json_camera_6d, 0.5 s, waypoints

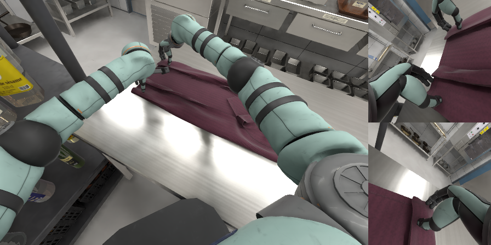R -84 -287 691, -8 54 84, -62 -69 38, 34, tips 13 16 104, 18 62 105, 4 63 105. L -170 -145 591, -8 54 84, 47 76 -44, 34, tips 13 -17 104, 18 -63 105, 3 -63 105. Base. Head -24 46. Camera 460, 9 -54 -84
{"right": {"position": [-0.084, -0.287, 0.691], "rotation": [-0.780, 0.486, -0.394, -0.620, -0.686, 0.382], "gripper": 0.034, "thumb": [0.013, 0.016, 0.104], "index": [0.018, 0.062, 0.105], "middle": [0.004, 0.063, 0.105]}, "left": {"position": [-0.170, -0.145, 0.591], "rotation": [0.878, -0.358, 0.318, 0.472, 0.762, -0.444], "gripper": 0.034, "thumb": [0.013, -0.017, 0.104], "index": [0.018, -0.063, 0.105], "middle": [0.003, -0.063, 0.105]}, "base": [0.000, 0.000, 0.000], "head": [-0.420, 0.803]}

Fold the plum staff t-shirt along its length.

{"right": {"position": [-0.084, -0.283, 0.695], "rotation": [-0.782, 0.485, -0.392, -0.617, -0.691, 0.378], "gripper": 0.034, "thumb": [0.013, 0.017, 0.104], "index": [0.018, 0.063, 0.105], "middle": [0.004, 0.062, 0.105]}, "left": {"position": [-0.170, -0.141, 0.596], "rotation": [0.882, -0.350, 0.315, 0.462, 0.772, -0.437], "gripper": 0.033, "thumb": [0.013, -0.016, 0.104], "index": [0.018, -0.063, 0.105], "middle": [0.003, -0.063, 0.105]}, "base": [0.000, 0.000, 0.001], "head": [-0.418, 0.803]}
